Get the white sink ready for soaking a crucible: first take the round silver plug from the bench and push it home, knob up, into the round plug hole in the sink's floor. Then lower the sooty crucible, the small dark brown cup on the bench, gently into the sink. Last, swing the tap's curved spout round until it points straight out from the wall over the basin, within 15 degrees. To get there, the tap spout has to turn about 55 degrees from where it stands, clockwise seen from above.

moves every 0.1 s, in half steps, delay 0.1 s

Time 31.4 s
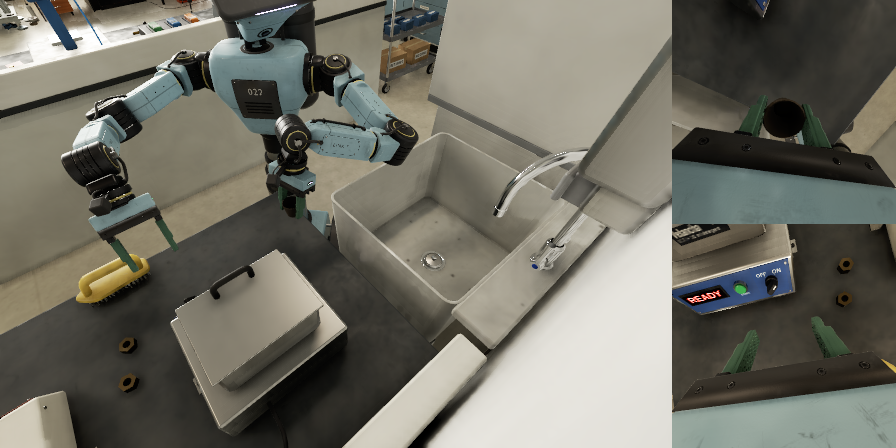C549 R400638348535582455421500438074e352610439 L469652394488598484420500560045e539626432

L612500519502488501500
L608502517500488500500
L609508519501488498500
L611514520501488498500
L609522519500488500500
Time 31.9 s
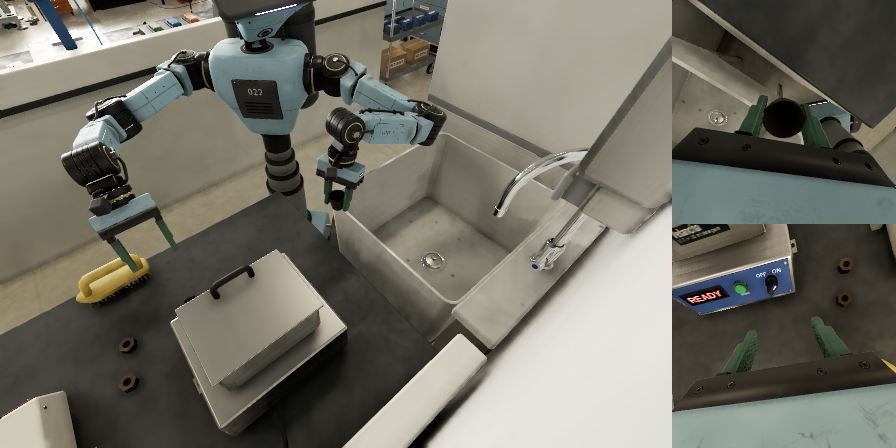C549 R400638348535582455421500438074e352610439 L499653399490598483413499550045e561623452

L607532518500486500500
L603542518501486498500
L598552518501484498500
L589564517500484500500
L583576516498484499500
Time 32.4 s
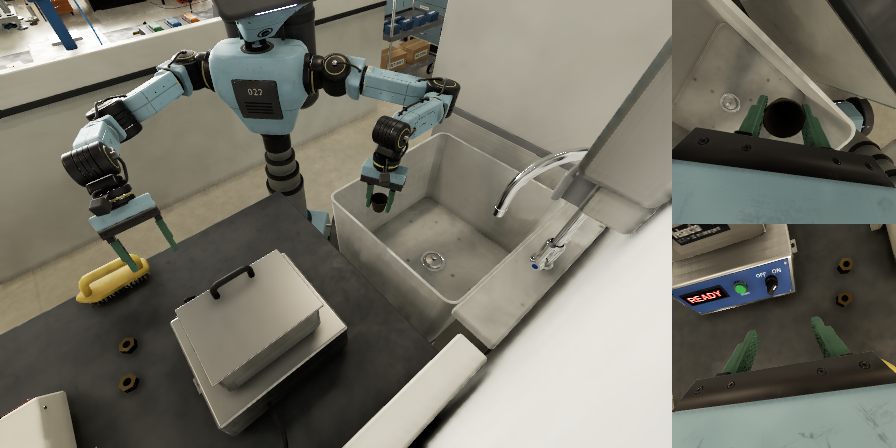C549 R400638348535582455421500438074e352610439 L528662405492598482408500538045e575616475

L573586514498486499500
L562592513500486500500
L552596510500486500500
L544600507498486499500
L535604507498486499500
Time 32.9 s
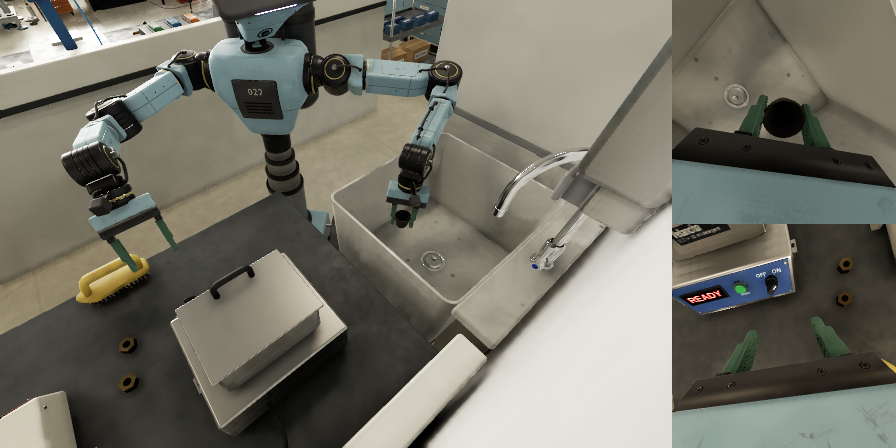C549 R400638348535582455421500438074e352610439 L547686408495598481403500525045e577612485

L528606504500488500500
L520610502500488500500
L518614501498488499500
L516612500498488499500
L515608502498488499500e482552471
